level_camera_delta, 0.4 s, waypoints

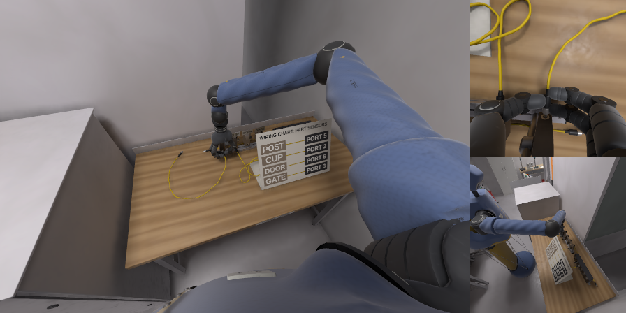R -66 714 648, 2 100 -5, -94 0 -33, 4, tips 0 -15 158, 15 10 159, -15 13 160. Base. Head -15 48. Camera 772, 0 75 66, 100 0 0

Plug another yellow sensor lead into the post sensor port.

R499499504500500500496t500513492i500489494m500488494
